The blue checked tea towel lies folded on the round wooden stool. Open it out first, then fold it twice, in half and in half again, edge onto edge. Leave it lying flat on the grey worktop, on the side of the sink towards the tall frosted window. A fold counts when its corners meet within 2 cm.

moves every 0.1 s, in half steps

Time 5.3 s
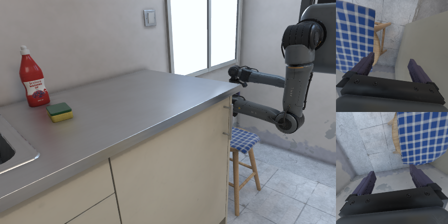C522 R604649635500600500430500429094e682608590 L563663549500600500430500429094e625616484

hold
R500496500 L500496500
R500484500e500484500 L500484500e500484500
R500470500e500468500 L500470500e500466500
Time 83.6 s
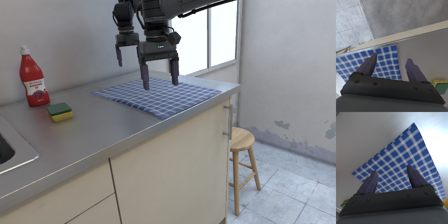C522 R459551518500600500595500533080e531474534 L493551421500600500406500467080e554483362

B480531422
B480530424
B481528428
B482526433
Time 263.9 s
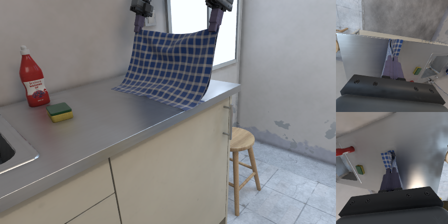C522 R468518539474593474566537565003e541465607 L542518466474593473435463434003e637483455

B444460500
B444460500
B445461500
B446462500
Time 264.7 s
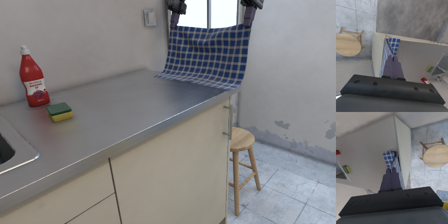C522 R508518580474593474566537565003e581465648 L582518507474593473435463434003e678483496

B466476500
B471479500
B476483500
B482487500
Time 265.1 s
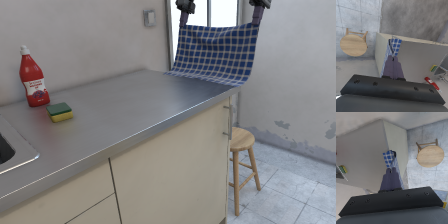C522 R520518591474593474566537565003e593465660 L594518519474593473435463434003e690483508

B489492500
hold
hold
hold
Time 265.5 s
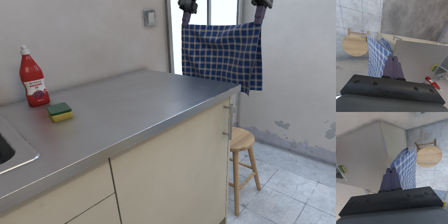C522 R522518593474593474566537565003e595465662 L596518521474593473435462434003e692483510

hold
hold
hold
hold
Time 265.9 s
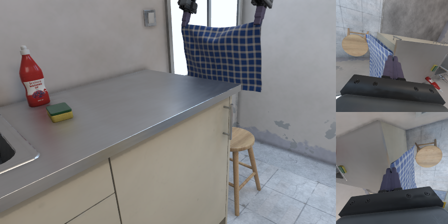C522 R522518593474593474566537565003e595465662 L596518521474593473435463434003e692483510

hold
hold
hold
hold
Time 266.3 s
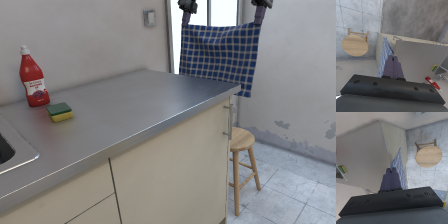C522 R522518594474593474566537565003e595465662 L596518521474593473435463434003e692483510

hold
hold
hold
hold
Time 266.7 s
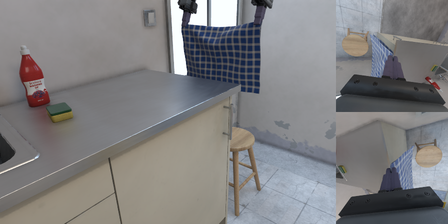C522 R522518594474593474566537565003e595465662 L596518521474593473435463434003e692483510

hold
hold
hold
hold
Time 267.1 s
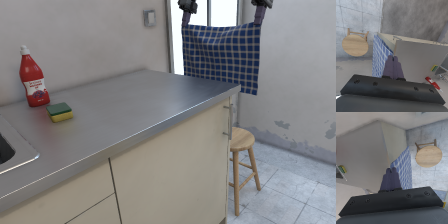C522 R522518594474593474566537565003e595465662 L596518521474593473435463434003e692483510

hold
R514512514503500497500 L514512514503500497500
R529528530506500494500 L529528530506500494500
R546544547509500492500 L546542547509500492500
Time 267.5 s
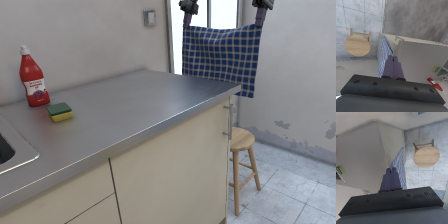C522 R525521597476594476567534566003e597466664 L599521524476594475434465433003e694483510

R554552556511500489500 L556550554511500489500
R560556562511500489500 L561556560513500487500
R563556562511500489500 L561558563511500489500
R564556563513500487500 L561558563511500489500
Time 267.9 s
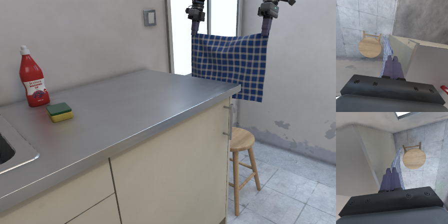C522 R538533610483597484569523569003e604470672 L612533537484597483432477431003e699480507

R561556563511500486500 L561556563513500487500
R560556564511500486500 L563556564514500489500
R560556564513500487500 L561556563514500489500
R559554557511498489500e535512524 L559554560513500487500
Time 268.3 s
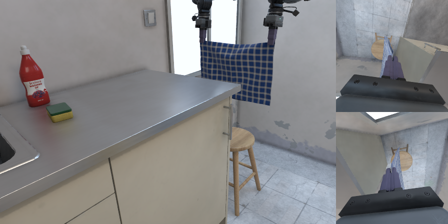C522 R552546624493600493571510570003e611473679 L626546551493599492430490429003e700479504

R554548556511498489500 L556550557511500489500
R543538544509500492500 L543538544509500492500
R528526529506500494500 L527524527507500496500
R514512514503500497500 L514512514506500497500
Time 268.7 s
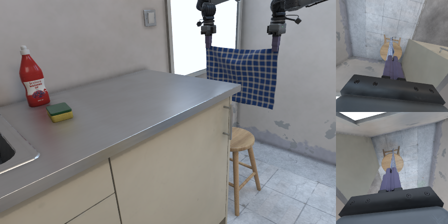C522 R561554634500600500570501571003e616474683 L635554561499600499430499428003e698479503

hold
hold
hold
hold
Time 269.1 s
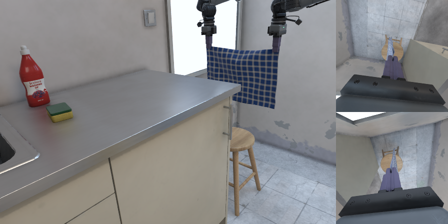C522 R562555634500600500571500571003e617474683 L636555561500600500430500429003e699479503

hold
B502501500
B507504500
B513509500
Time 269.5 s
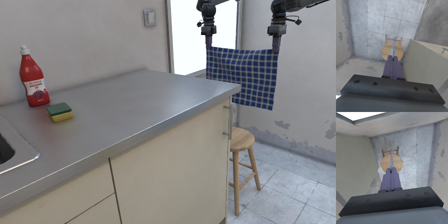C522 R561555634500600500571500571003e616474682 L635555561500600500430500429003e698479503

B519513500
B525517500
B531521500
B536524500
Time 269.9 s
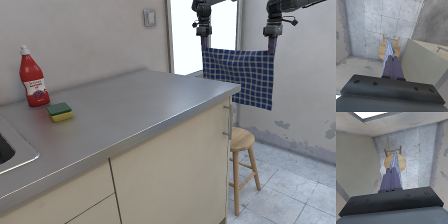C522 R552555625500600500571500571003e606474673 L626555552500600500430500429003e689479494

B540527500
B544530500
B548532500
B552534499
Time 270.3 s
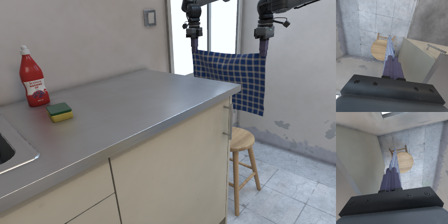C522 R535555608500600500571500571003e589474657 L609555535500600500430500429003e672479477

B555536499
B556538500
B557539500
L501500501 B558539500
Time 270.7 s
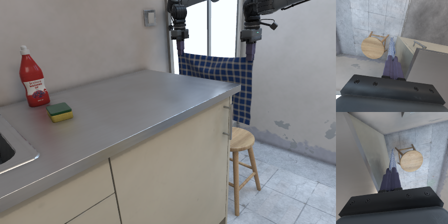C522 R513555588500600500571500571003e567474637 L587555515500600500430500429003e650479457

B558539500
B557538500
B555537500
B553536500
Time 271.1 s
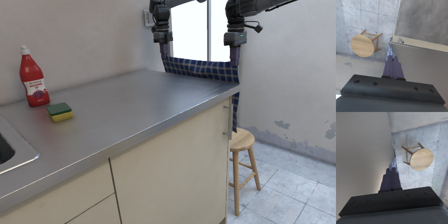C522 R490555567500600500571500571003e545474616 L564555494500600500430500429003e627479436

B551534500
B547531499
B543529499
B538526500
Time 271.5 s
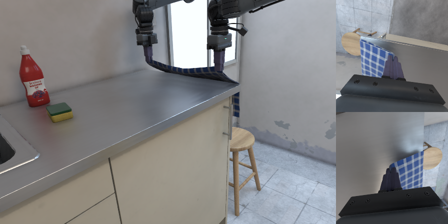C522 R472555549500600500571500571003e527474598 L545555477500600500430500429003e609479418

B534522500
B528519500
B523515500
B517511500
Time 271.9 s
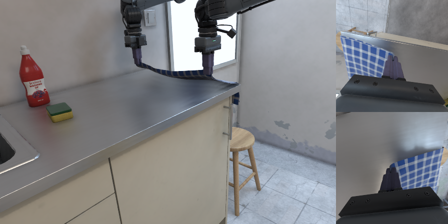C522 R460555538500600500571500571003e515474587 L534555466500600500430500429003e597479408

B510507500
B504503500
hold
hold
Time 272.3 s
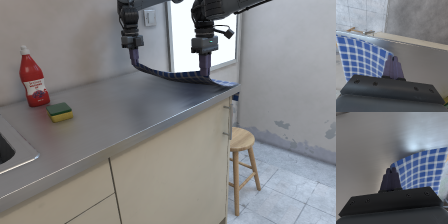C522 R458555536500600500571500571003e513474585 L532555464500600500430500429003e595479405

R500500500
hold
hold
hold
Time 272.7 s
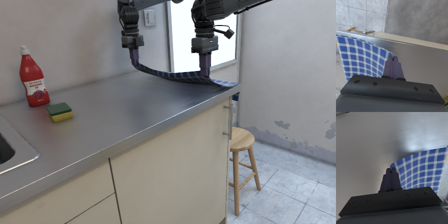C522 R458555536500600500571500571003e513474585 L532555464500600500430500429003e595479405

hold
hold
R492512491504500496500 L490512493504500496500
R482524481509500492500 L480524483509500492500
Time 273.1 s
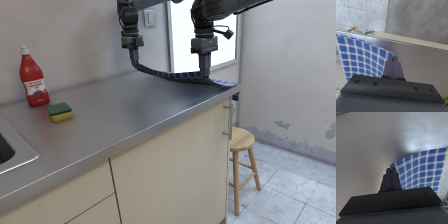C522 R458556536501600501571498571003e511474583 L531556463501600502430502429003e596480408

R473528473511500489500 L476530476511500489500
R473532473513500487500 L475532471513500487500
R472534471513500487500 L475534471511500486500
R473534473513500487500 L475534471511500486500
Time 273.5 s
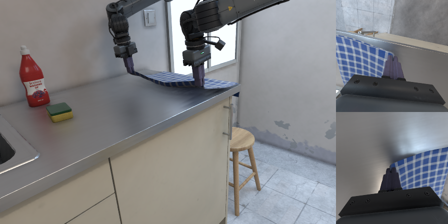C522 R452563530511599510570485570003e500472568 L526563457511599511431516430003e597483429

R472532471513500487500 L473534473513500487500
R472530474514500489500e450460398 L475532474511500489500
R476526478513500490500e464462406 L478526477510500490500
R486522486509500492500e478466423 L483520483507500490500
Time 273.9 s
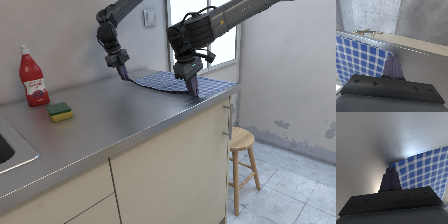C522 R446570524520596520568472568003e489463546 L520570452519596521433528432003e586486440

R496512493e489480457 L492512494
Re497496489
R500504503501500501500
R501502501
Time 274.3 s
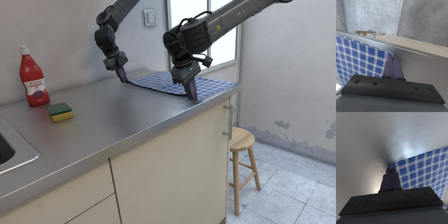C522 R445572523522595522567469567003e487460540 L519572451522595522433531432003e582487441

hold
hold
hold
hold
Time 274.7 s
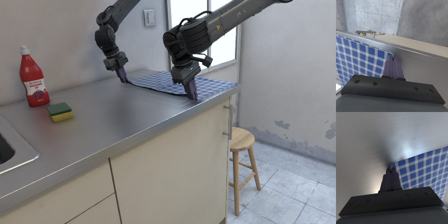C522 R445572523521595522567469567003e488461541 L519572451522595522433531432003e582487441

hold
R500500503 L501500499
hold
hold
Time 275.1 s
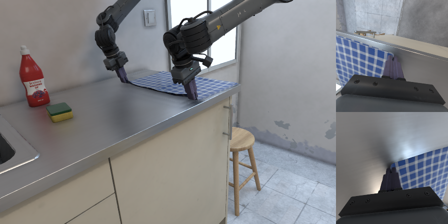C522 R445572524521595522567469567003e488461541 L519572451522595522433531432003e582487441

hold
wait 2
R492500491496500504500 L492500494497500506500
R486500483493500507500 L485498487494498508500
hold
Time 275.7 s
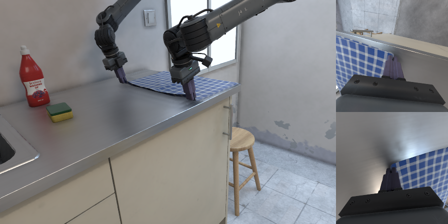C522 R444572521519596519568473568003e488461542 L517571449518596519433526431003e584487437

R496500496 L497500497499500501500
hold
hold
hold
R500500500500500500525 L500500500500500500525
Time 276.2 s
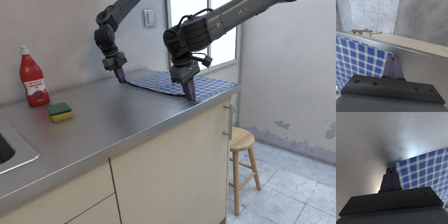C522 R443572521519596519568474568003e488461541 L517571449518597519432526431003e584487436

L500500500
hold
hold
hold
hold
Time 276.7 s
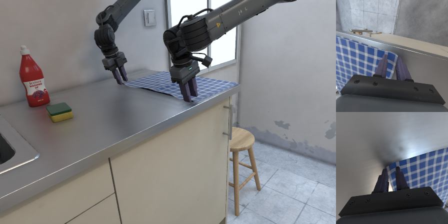C522 R443572521519596519568474568028e488461541 L517571449518597519433526431028e584487436

hold
hold
R489484491491500508500 L490484490493500507500
R482466484486500514511 L483466483486500514511
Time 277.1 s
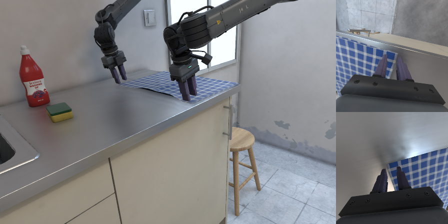C522 R441569520514598515569479569028e489463544 L516569447514598515432521430028e585487435

R490452490486500514500 L487454487486500514500
R497444494484500513529 L496444496486500514529
R504432504484500513500 L504432504486500514500
R510424510487500513518 L508426509489500511532
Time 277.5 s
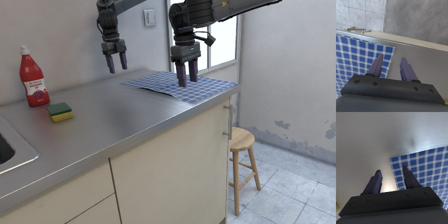C522 R441558519505600505571493570057e495469561 L515557447505600505430507429048e593485431

R510436513490500510500e532518541 L508438509491500508500
R506456509494500506500 L504456507493500507500
R504478501497500503500 L501478501
R500494500
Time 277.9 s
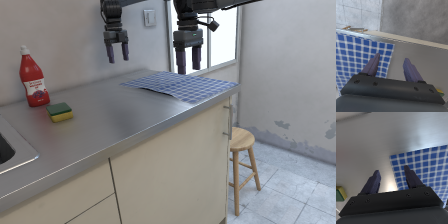C522 R443547521499600500571501571066e500472568 L516547448500600500430500428065e598483431

hold
hold
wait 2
B497500496
B489502484
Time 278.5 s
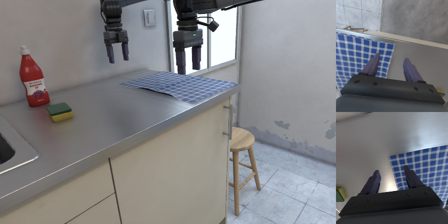C522 R443547521499600500571500570066e500471568 L516547448500600500430500429065e598483431

L504500501 B478505468
B468508453
B460510442
B456511436
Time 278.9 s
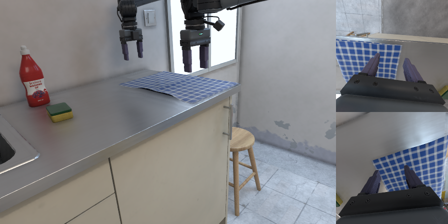C522 R461547537500600500580500560066e524471575 L524547454500600500421500439065e603483426

B455512434
B457512437
B462510445
B471507456
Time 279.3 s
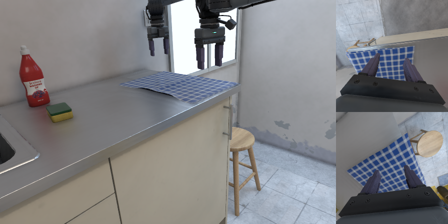C522 R490548554500600500590500544066e560472579 L537547461500600500411500455065e608483418

B481505471
B492502487
hold
hold
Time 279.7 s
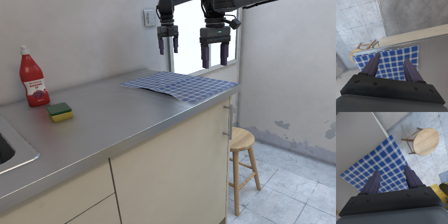C522 R499547558499600500592500539066e569472580 L540547462500600500408500460065e609483416

hold
hold
hold
hold
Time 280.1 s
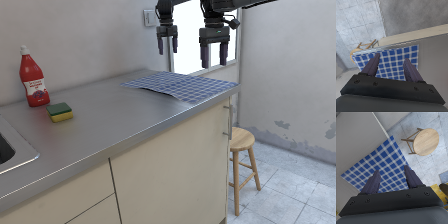C522 R498547558500600500592500539066e569471580 L540547463500600500408500460065e609483416

R500504500 L500504500
R500516500e500516500 L500516500e500516500
R500532500e500534500 L500532500e501534501
R503542500e500542500 L501542499e501542501
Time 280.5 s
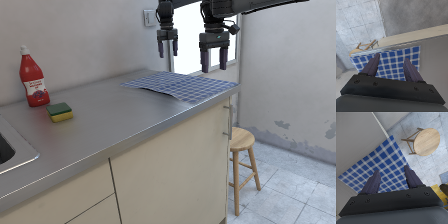C522 R499553558500600500592500539066e569475580 L540553463500600500408500460065e609486416

R500540500e500540500 L500540500e501540501
R500532500e500534500 L500530500e504534504
R500516500e500520500 L500514500e504520504
L500504500
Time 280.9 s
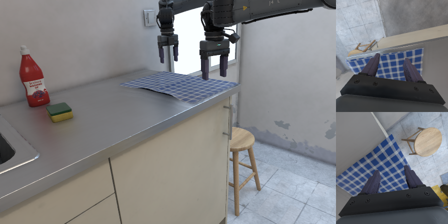C522 R499558558500600500592500539066e569482580 L540558462500600500408500460065e610493416

hold
hold
R500500500
L499500501
R508502500494498506500 L489500506500506500500
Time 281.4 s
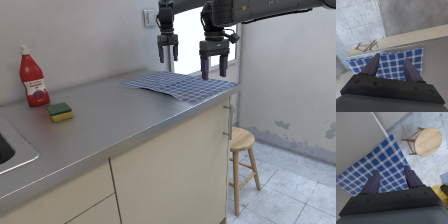C522 R498558558500600500592500539066e569482580 L540558462500600500408500460065e609493416

R520504503490496513503 L477500508500512500505
R532508507486494517500 L467500515500518500500
R538508505480494522500 L455498519500524500500
R542508503477492525500 L449498519500526500500
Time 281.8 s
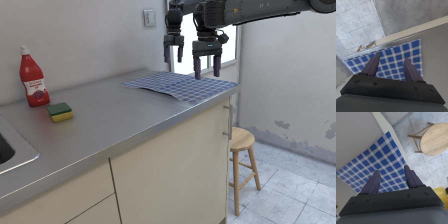C522 R505559558487599489590516542066e585486588 L532558465500600500404500473065e604496423

R545508503477492528496 L450500521500526500503
R544506505477492528500 L449500519500528500500
R544506505476490527500 L446498519499528501500
R542506503477492528500 L446498522499526501500
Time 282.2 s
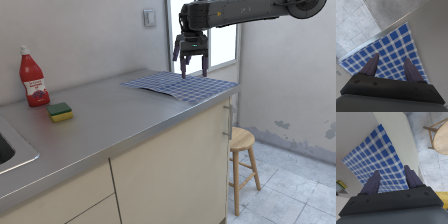C522 R515561559470591471581541543062e608485596 L521558470500600500400500494068e593498431

R542508501477492528500 L447500521500526500500
R542512498476492527500 L450502521500526500500
R538512496477492528500 L450502521500526500500
R534512492480494528500 L455502519500526500505
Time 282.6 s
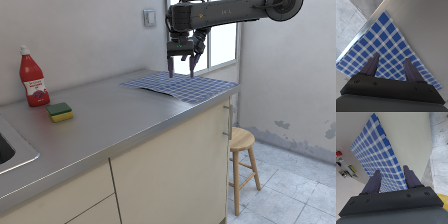C522 R524563559455576454567563538062e624481599 L509558475500600500401500514068e581498436

R528512489481496529503 L460502519500526500500
R524514488481496529500 L463502517500526500500
R523514486481496529500 L464502518500524500500
R524516485480496531495 L464504518500524500497
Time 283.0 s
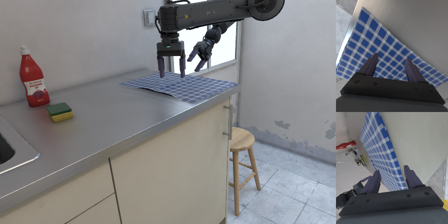C522 R529566556441557442550581530065e631482596 L501558479501600500406501533073e570497437

R523518483480496531500 L464506518501524501500
R521518479481498529500 L464506518501524501500
R520516480481498529505 L464504518500526500500
R521516482481496529500 L464504518500526500500
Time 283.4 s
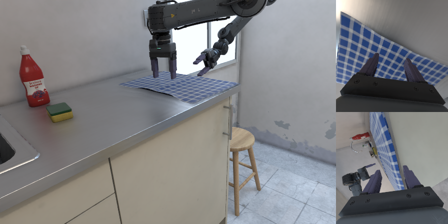C522 R535570552432533434529594517060e629485591 L493560483500600500414500551070e558495436

R521516482481496529500 L464504521500524500500
R523516480481496529500 L466504519500524500500
R521516482481496527500 L467504515501522501500
R516512487486498520500 L473504512501516501500
